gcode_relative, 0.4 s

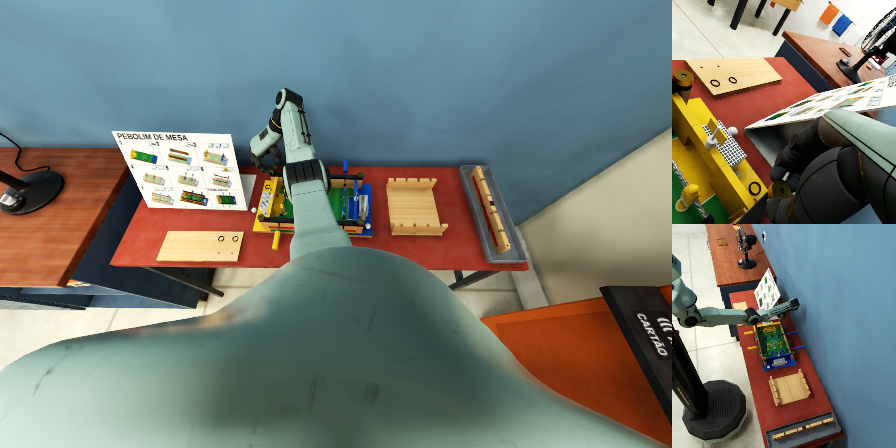R 656 372 127, 0 0 -100, -47 88 0, 17, tips 20 39 148, 31 75 150, 8 75 149, -13 52 68. Base. Head 10 62. Camera 93 11 807, 46 8 -88, 17 -99 0

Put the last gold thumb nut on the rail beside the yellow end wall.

G91 G1 X0.0 Y0.3 Z-5.8 A0.0 B0.0 C0.0 S1.7
